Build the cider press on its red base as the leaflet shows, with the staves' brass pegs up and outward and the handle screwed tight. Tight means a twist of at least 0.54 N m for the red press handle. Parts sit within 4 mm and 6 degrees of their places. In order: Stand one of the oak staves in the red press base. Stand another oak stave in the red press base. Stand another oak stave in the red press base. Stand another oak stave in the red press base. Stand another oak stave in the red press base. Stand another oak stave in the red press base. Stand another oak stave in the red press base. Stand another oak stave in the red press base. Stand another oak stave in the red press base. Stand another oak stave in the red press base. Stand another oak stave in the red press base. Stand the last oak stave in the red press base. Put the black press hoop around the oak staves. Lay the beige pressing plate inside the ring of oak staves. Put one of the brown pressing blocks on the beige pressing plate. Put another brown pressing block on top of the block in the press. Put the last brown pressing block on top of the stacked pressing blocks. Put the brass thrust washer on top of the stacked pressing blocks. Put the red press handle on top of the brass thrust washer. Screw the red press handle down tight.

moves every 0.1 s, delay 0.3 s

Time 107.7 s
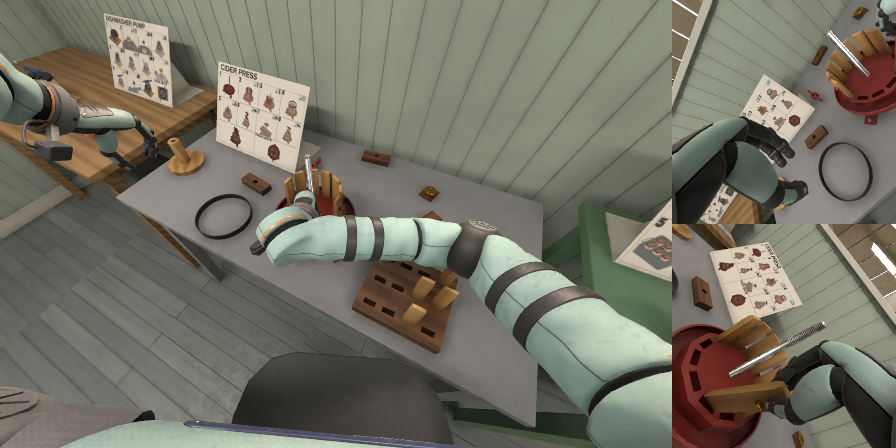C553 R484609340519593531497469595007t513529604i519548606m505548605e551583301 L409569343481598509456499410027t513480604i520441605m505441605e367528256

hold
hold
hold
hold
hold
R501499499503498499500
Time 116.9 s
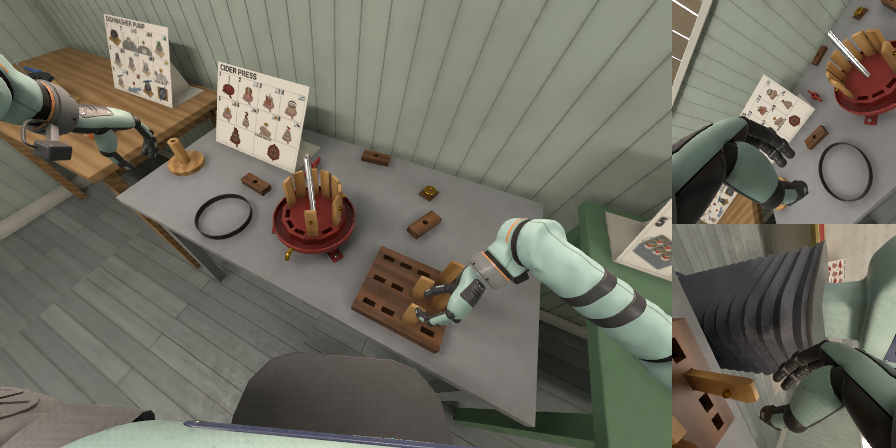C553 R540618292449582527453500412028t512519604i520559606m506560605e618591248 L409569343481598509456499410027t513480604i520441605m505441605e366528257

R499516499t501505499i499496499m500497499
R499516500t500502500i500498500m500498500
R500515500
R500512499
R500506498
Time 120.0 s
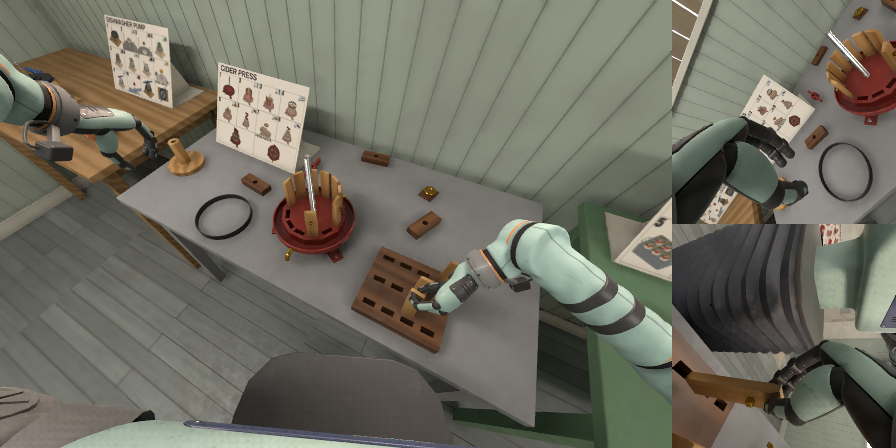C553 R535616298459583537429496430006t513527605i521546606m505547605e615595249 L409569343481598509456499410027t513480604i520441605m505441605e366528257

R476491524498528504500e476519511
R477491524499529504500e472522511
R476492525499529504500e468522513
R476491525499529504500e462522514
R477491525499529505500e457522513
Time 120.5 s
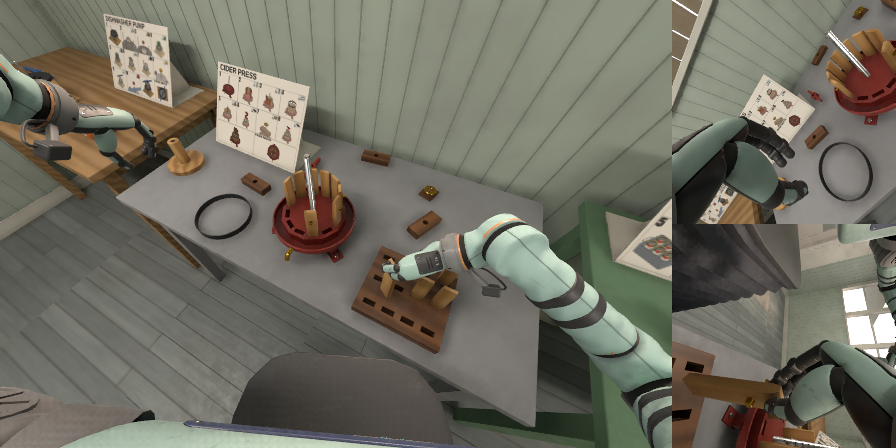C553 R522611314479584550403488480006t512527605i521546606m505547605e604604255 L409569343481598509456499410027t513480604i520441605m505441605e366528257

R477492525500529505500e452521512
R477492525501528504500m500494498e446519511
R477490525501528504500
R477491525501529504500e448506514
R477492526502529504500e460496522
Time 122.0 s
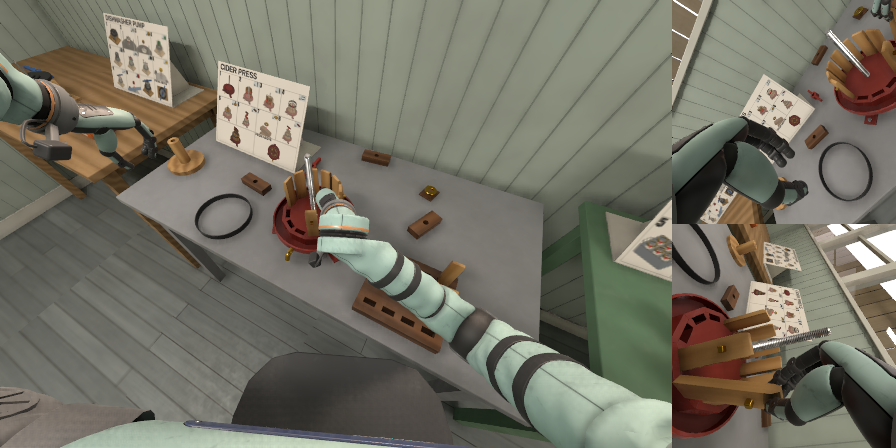C553 R497609345527584548450470581006t511527604i521545605m506547605e557612276 L409569343481598509456499410027t513480604i520441605m505441605e367528257

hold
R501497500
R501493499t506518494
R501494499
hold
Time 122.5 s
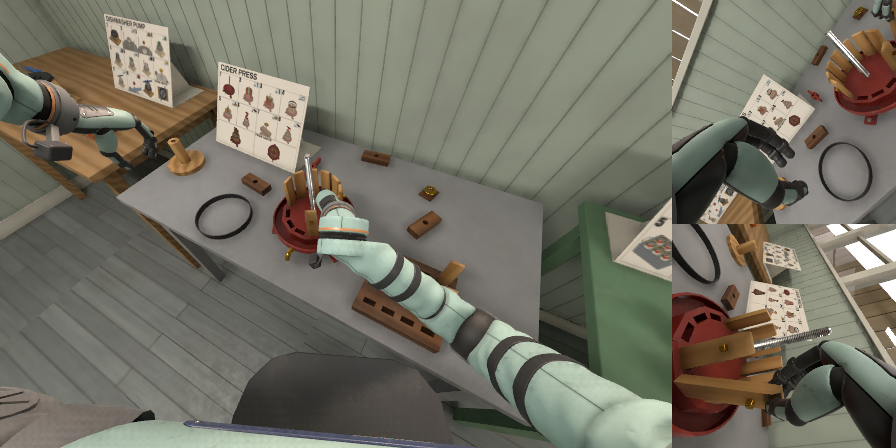C553 R497609345527584547450470581006t512527605i521545605m506547605e556612276 L409569343481598509456499410027t513480604i520441605m505441605e367528257

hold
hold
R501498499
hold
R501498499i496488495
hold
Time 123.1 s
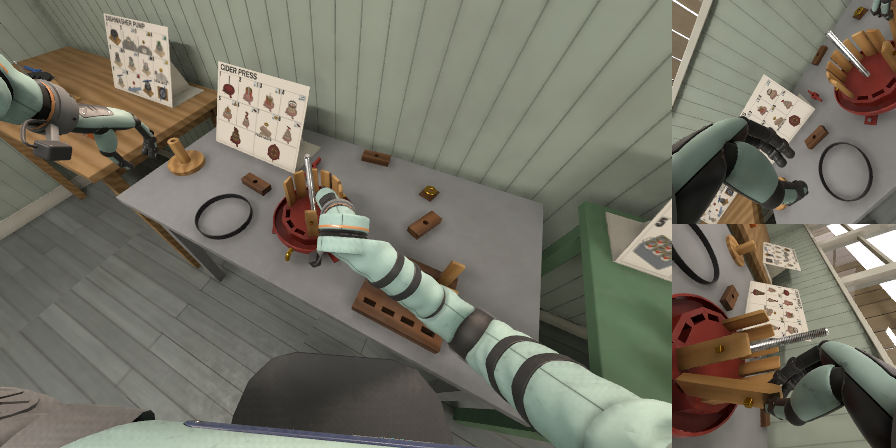C553 R497608345527584547450470581006t513527605i521545605m506547605e556611276 L409569343481598509456499410027t513480604i520441605m505441605e367528257

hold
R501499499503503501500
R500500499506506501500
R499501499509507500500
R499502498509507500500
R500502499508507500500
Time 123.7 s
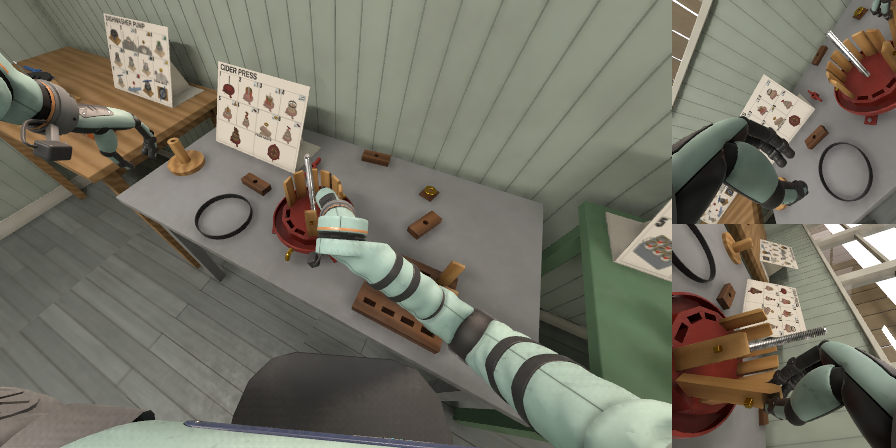C553 R497608345528582550454466582006t513527605i521545606m506547605e555612275 L409569343481598508456499410027t513480604i520441605m505441605e367528256

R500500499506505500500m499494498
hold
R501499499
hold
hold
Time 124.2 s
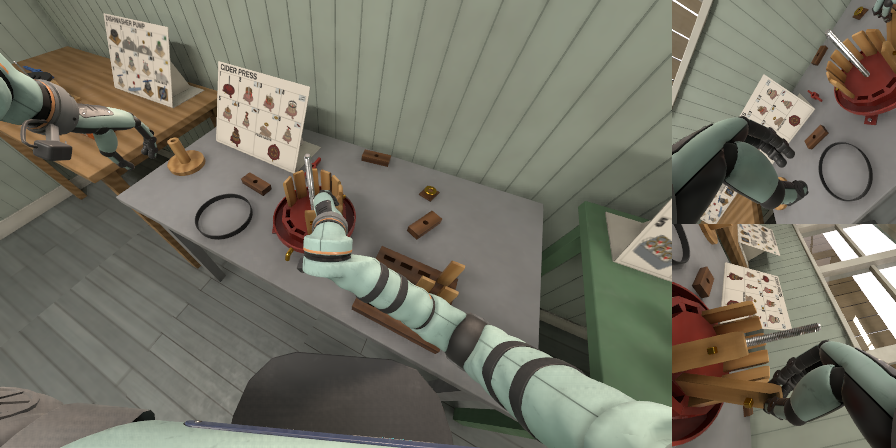C553 R496609346534575556462456581006t513527605i521545606m505547606e554613274 L409569343481598509456499410027t513480604i520441605m505441605e367528257

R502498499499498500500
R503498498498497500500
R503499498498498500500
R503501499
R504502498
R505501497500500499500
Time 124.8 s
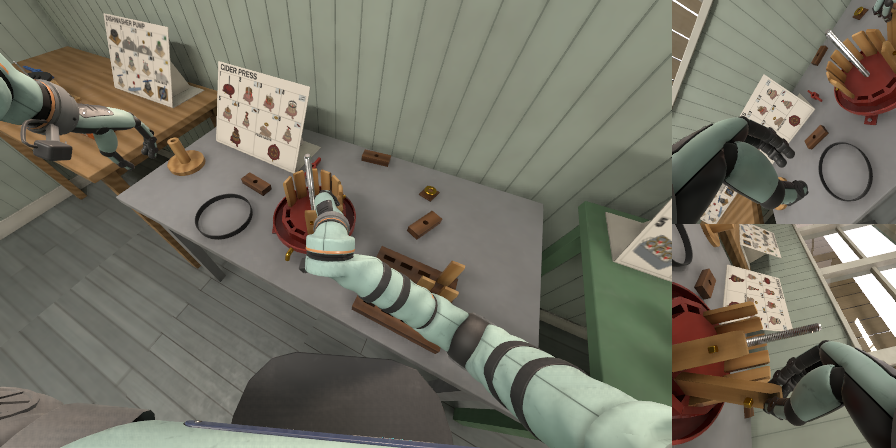C553 R497609345532576556459458581006t513527605i521545606m505547606e555613274 L409569343481598509456499410027t513480604i520441605m505441605e367528257

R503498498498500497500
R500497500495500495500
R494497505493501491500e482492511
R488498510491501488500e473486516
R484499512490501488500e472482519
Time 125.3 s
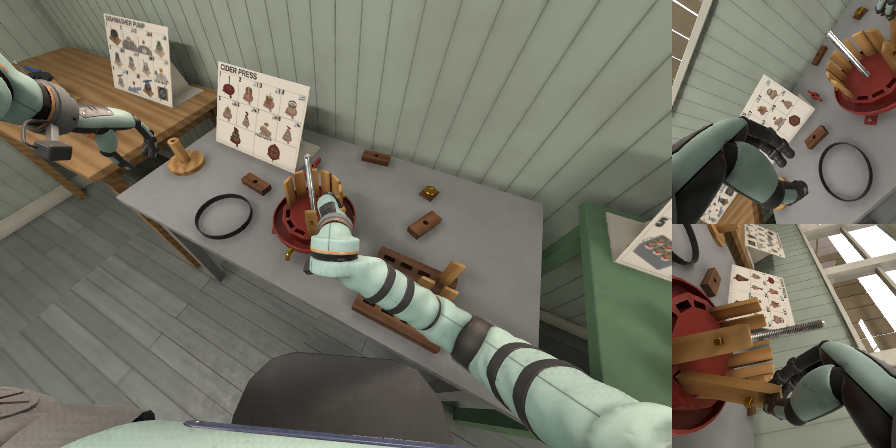C553 R498610345535577554458462582006t513527605i521545606m505547605e554613274 L409569343481598509456499410027t513480604i520441605m505441605e367528257

R484499511490501488500e475479521
R489499507493500492500e485483516
R494499503497500497500e494489510
R498500501500500499500e500493507
R499502500e502495506
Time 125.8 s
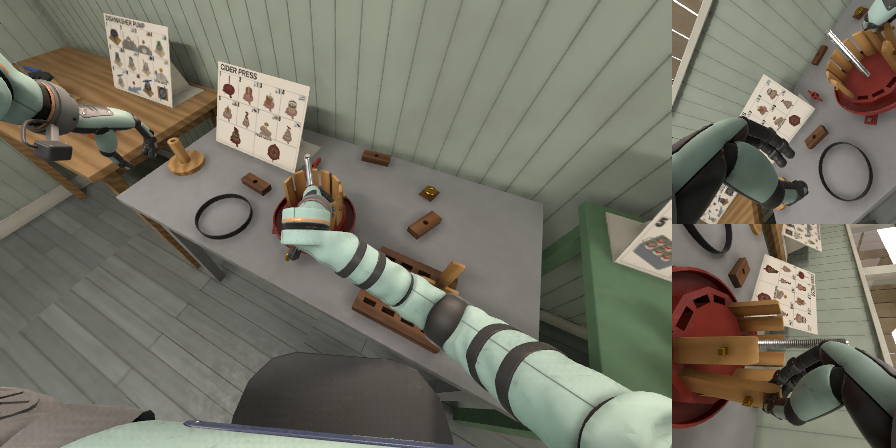C553 R492610350552576539454486588006t514527605i521545606m505547605e542604283 L409569343481598508456499410027t513480604i520441605m505441605e367528256

hold
hold
hold
hold
R501503499
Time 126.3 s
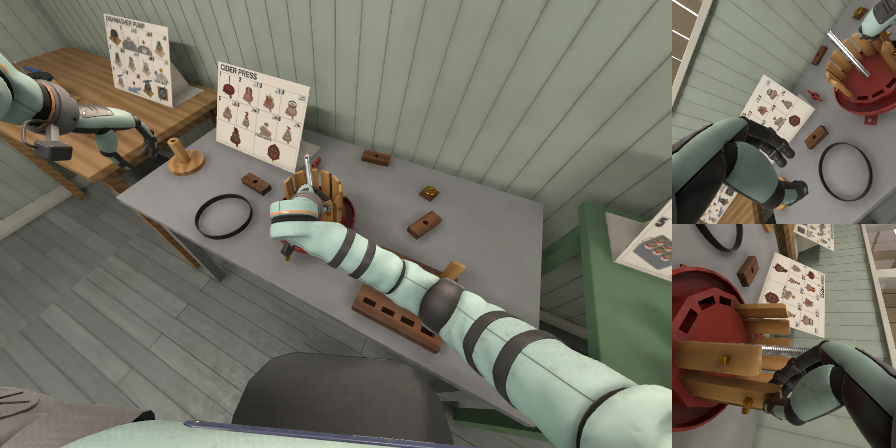C553 R490611351554575539454488588006t513527605i521545606m505547606e542602285 L409569343481598509456499410027t513480604i520441605m505441605e367528257

R501507499e504498503
R501507499e505496505
R500506499e504496505
R500505499
R501504499t502514496i497490496m500496498
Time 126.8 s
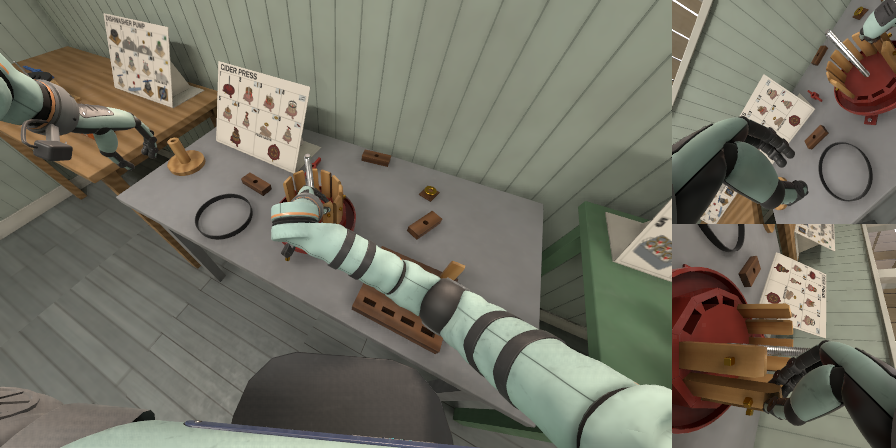C553 R490614351554575539454488588006t513527605i521545606m505547606e544601286 L409569343481598509456499410027t513480604i520441605m505441605e367528257

R501502499t501505499i499497499m500499499
Rt500499500i500501500m500501500
Ri500502500m500501500
Rt501498500i500502500m500502500
Rt501498500i500502500m500502500
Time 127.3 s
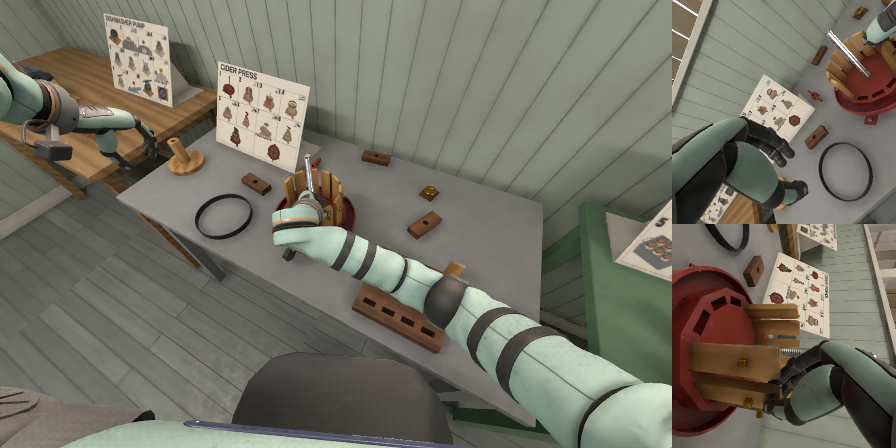C553 R490616352553575539454488588008t513526605i522546606m505548606e545601287 L409569343481598509456499410027t513480604i520441605m505441605e367528257

Rt501495500i500507500m500507500
Rt500493500i500512500m500510500
Rt499496500i499510500
hold
hold
hold
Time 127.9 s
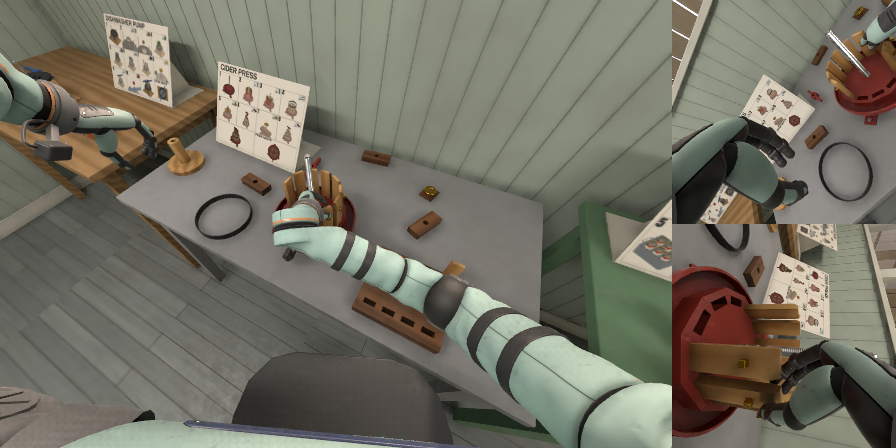C553 R490616351553575539454488588026t513519605i521557606m505558606e545601287 L409569343481598509456499410027t513480604i520441605m505441605e367528256

hold
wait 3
R501496499
R501487499e501494506
R502478499e501490510
R505473498499501500500e499491508
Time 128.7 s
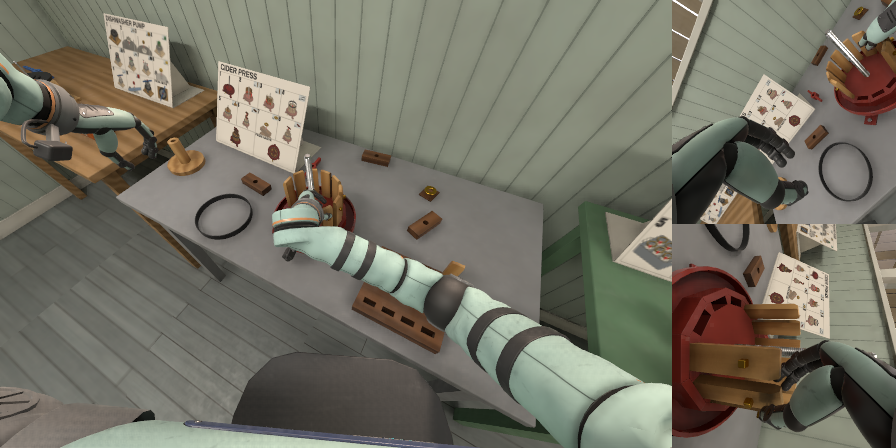C553 R490616351553575539454488588028t513519605i521559606m505559606e545601287 L409569343481598509456499410027t513480604i520441605m505441605e367528256

R510474498498503500500e499493506
R522483496498504500500e507501500
R536494494498506500500e517510494
R549501492497508501500
R558504492497509501500
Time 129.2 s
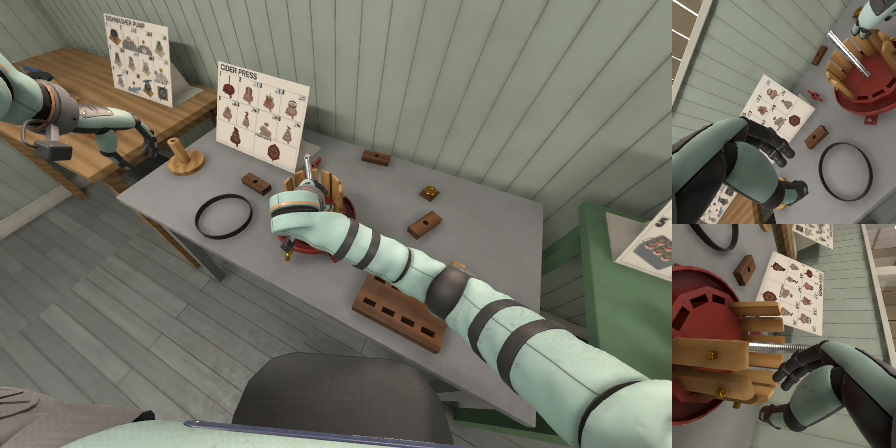C553 R495605351554576535456490589028t513519605i521559606m505559606e547599290 L409569343481598508456499410027t513480604i520441605m505441605e367528256

R561505491497509500500
R562505491496510500500e531514483
R561505491496510500500e531511483
R560505491496509500500e530509482
R556505492496509501500e527507482
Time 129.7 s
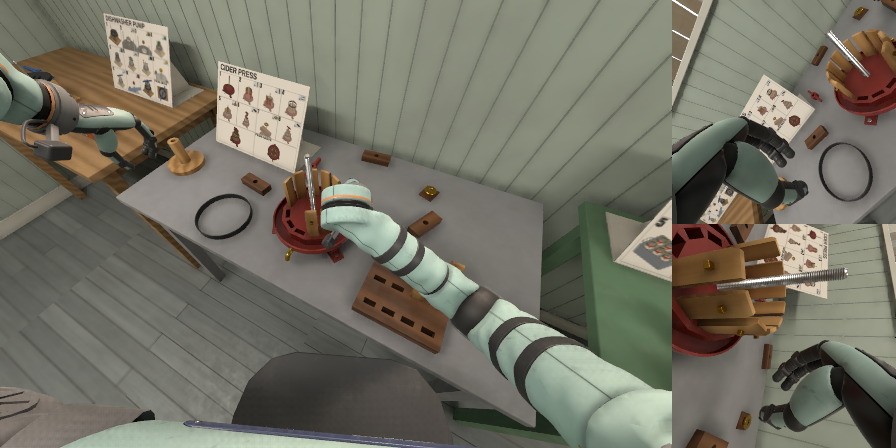C553 R525607346557579522471494596028t513519605i521559606m505559606e562608281 L409569343481598509456499410027t513480604i520441605m505441605e367528256

R549504493497508501500e524504485
R537503494498506500500e518502489
R525502496499504500500e512501493
R513500498e506500497
Re501499500
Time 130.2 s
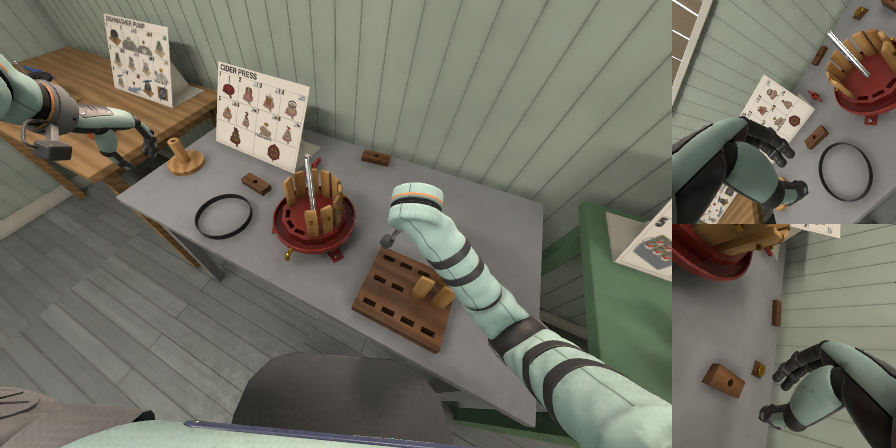C553 R550610342558581510484499599028t513519605i521559606m505559606e577611272 L409569343481598509456499410027t513480604i520441605m505441605e366528257

hold
hold
R501499499500501500500
R501499499 B500505493
R501499499500500500500 B500515481
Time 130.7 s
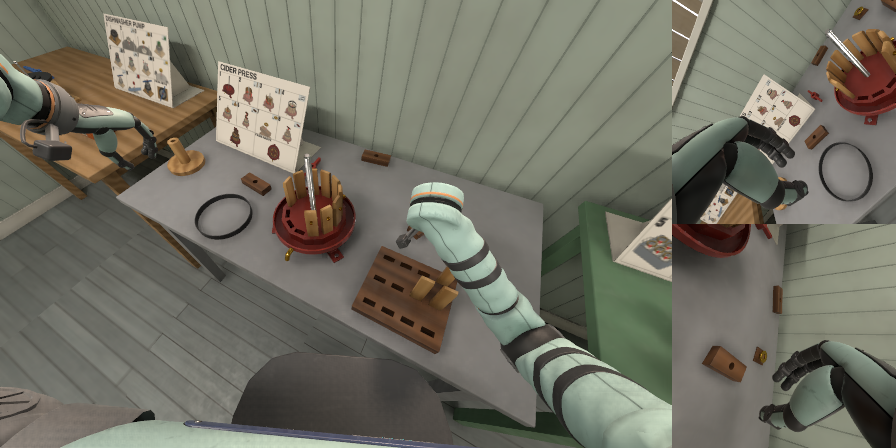C553 R555610341558581508486500599028t513519605i521559606m505559606e578611271 L409569343481598508456499410027t513480604i520441605m505441605e367528257

B500525469
B500534457
B500542446
B501549437
B501554431
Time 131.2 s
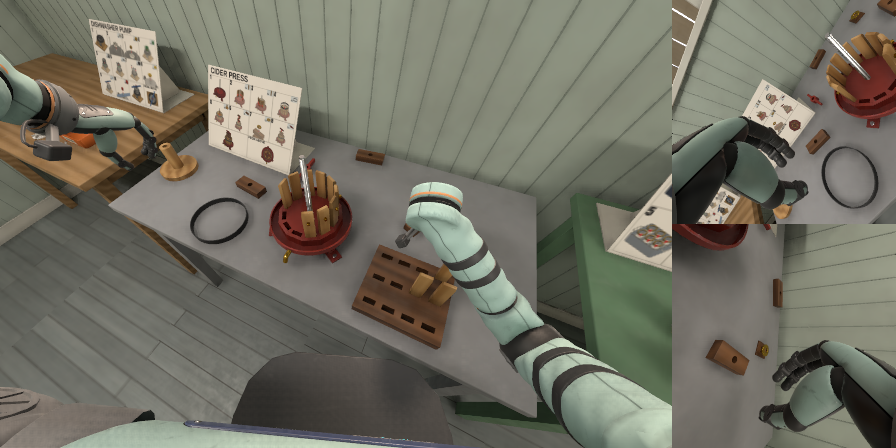C553 R554611342558581507487500599028t513519605i521559606m505559606e575611270 L408569343481598509456499410027t513480604i520441605m505441605e363528259

R500499500 B502558427
B502559425
B502558426
B502555429
B501551435
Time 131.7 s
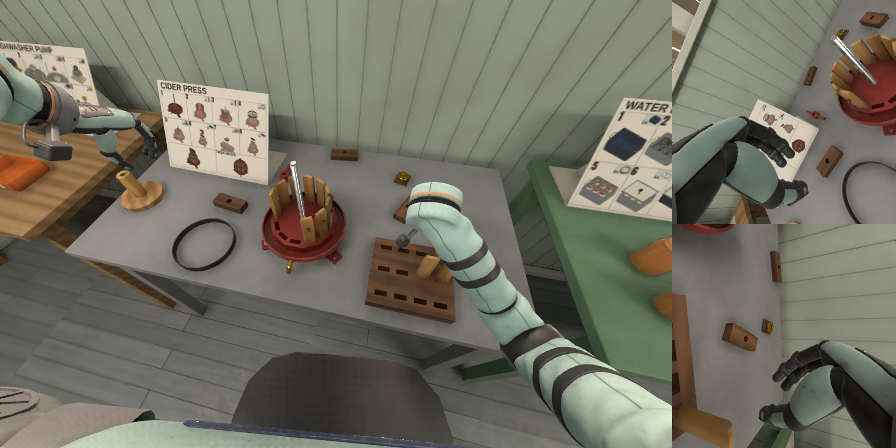C553 R555610342558581508487500599028t513519605i521559606m505559606e578611271 L409569343481598509456499410027t513480604i520441605m505441605e366528257

B501545443
B501537453
B500528464
B499518477
B500508490
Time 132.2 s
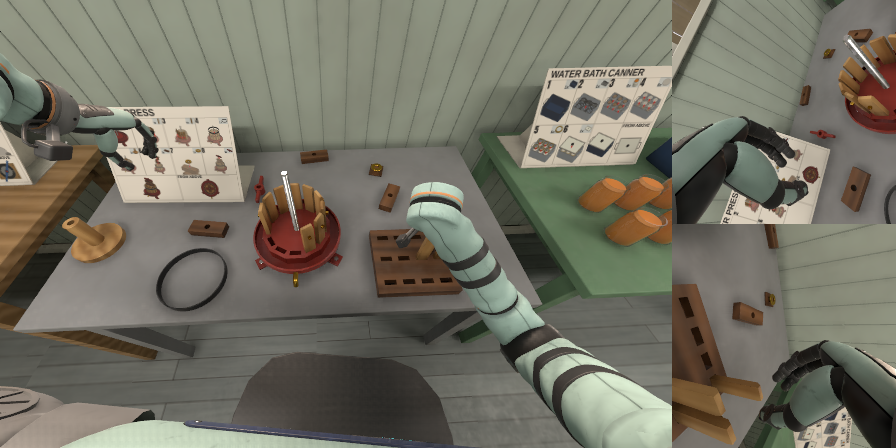C553 R556610342558581507487500599028t513519605i521559606m505559606e578611270 L409569343482598508456499410027t513480604i520441605m505441605e366528259

hold
hold
hold
hold
hold
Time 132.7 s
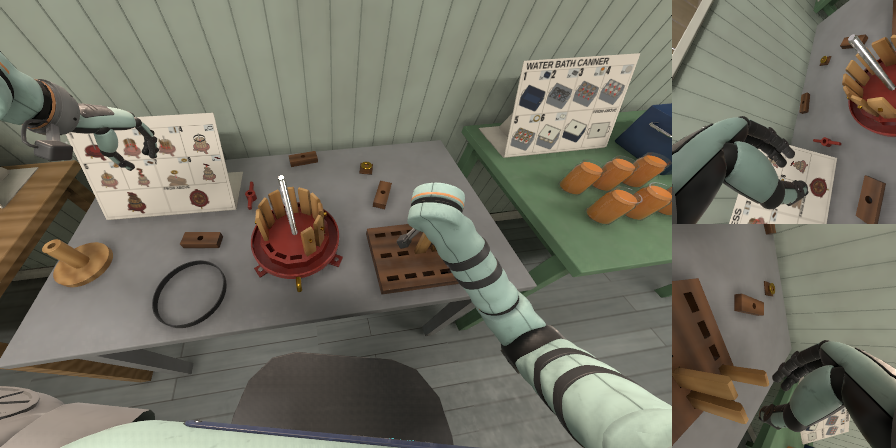C553 R556611341558581507487500599028t513519605i521559606m505559606e579611271 L409569343481598509456499410027t513480604i520441605m505441605e367528257

hold
hold
hold
R503507498
R503516498
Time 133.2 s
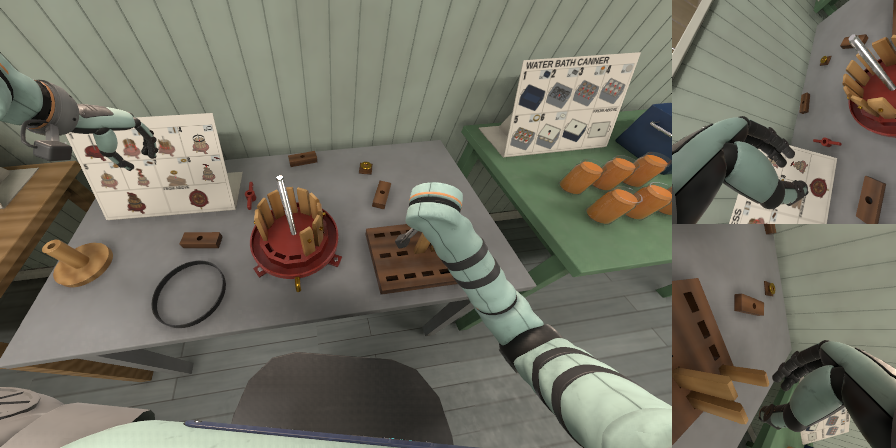C553 R555610341558581507487500599028t513519605i521559606m505559606e578611271 L409569343481598508456499410027t513480604i520441605m505441605e367528257

R503522498
R504525498t500503500i499498500m500498500
R503523498
R502520498
R502517499e509497497
